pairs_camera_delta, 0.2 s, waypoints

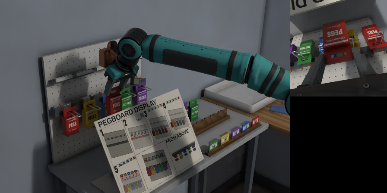R -112 -24 1408, -34 65 68, -73 27 -63, 53. Camera 1672, 0 -92 -40

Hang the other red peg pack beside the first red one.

position x=-57 y=+17 z=-45 rotation rx=-0.2 ry=-0.4 rz=+0.1 grip=-8
